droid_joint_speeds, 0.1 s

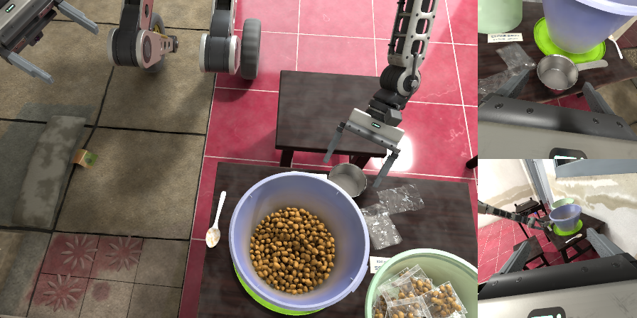R joints 20 33 -8 126 -96 64 -23, 426 -88 669, 40 88 -25, 91 -41 -3, 110. L joints 76 78 -122 81 28 20 -128, 484 450 410, 75 -34 -57, -42 -91 0, 104. Torso joints 7. Camera 833 256 1176, -42 -6 -91, -10 99 -2

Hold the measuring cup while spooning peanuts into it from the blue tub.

[0.00, 0.00, 0.00, 0.00, 0.00, 0.00, 0.00, 0.00, -0.28, -0.34, 0.18, -0.35, 0.24, 0.04, -0.13, 0.05, 0.000]
